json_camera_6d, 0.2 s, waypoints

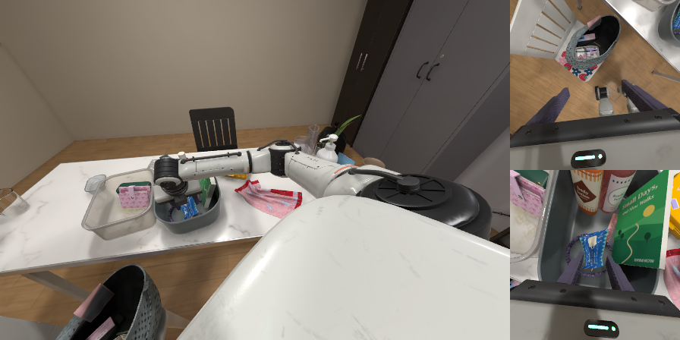R -257 127 647, -16 47 87, 92 -25 30, 55. L -383 217 159, 0 77 63, 59 -51 62, 128. Camera 1311, 0 -78 -63
{"right": {"position": [-0.257, 0.127, 0.647], "rotation": [-0.358, -0.848, 0.392, 0.920, -0.248, 0.304], "gripper": 0.055}, "left": {"position": [-0.383, 0.217, 0.159], "rotation": [-0.805, -0.375, 0.459, 0.593, -0.509, 0.624], "gripper": 0.128}}

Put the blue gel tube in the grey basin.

{"right": {"position": [-0.244, 0.096, 0.610], "rotation": [-0.359, -0.845, 0.396, 0.920, -0.247, 0.305], "gripper": 0.055}, "left": {"position": [-0.382, 0.217, 0.158], "rotation": [-0.805, -0.375, 0.459, 0.593, -0.509, 0.624], "gripper": 0.128}}
